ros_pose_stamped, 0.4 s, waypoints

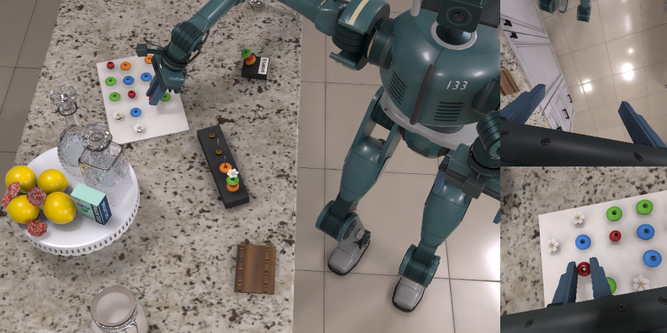R 376 -612 59, 39 -31 -87, -62 -78 0, 19. L 434 207 353, 0 0 -100, 0 100 0, 110. Base. Camera 1266 259 1526, -48 -31 -83, -55 84 0
right_pose: {position: {x: 0.3760, y: -0.6118, z: 0.0591}, orientation: {x: 0.913, y: -0.318, z: 0.242, w: 0.084}}
right_gripper: {position: 0.0195}
left_pose: {position: {x: 0.4341, y: 0.2066, z: 0.3533}, orientation: {x: 0.000, y: 1.000, z: 0.000, w: 0.000}}
left_gripper: {position: 0.1100}
base: {forward: 0.0000, left: 0.0000, turn_left: 0.000}

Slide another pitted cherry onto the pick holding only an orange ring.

right_pose: {position: {x: 0.4117, y: -0.4804, z: 0.1272}, orientation: {x: 0.937, y: -0.235, z: 0.249, w: 0.063}}
right_gripper: {position: 0.0115}
left_pose: {position: {x: 0.4340, y: 0.2067, z: 0.3533}, orientation: {x: 0.000, y: 1.000, z: 0.000, w: 0.000}}
base: {forward: -0.0002, left: 0.0002, turn_left: 0.000}
